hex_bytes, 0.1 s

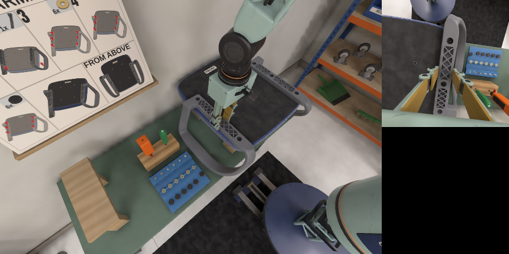R 118 601 379, 0 100 -1, -78 -1 -62, 46. Base. Camera 841, -1 87 50, 100 1 0

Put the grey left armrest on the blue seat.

803804811800800800DAF800800800
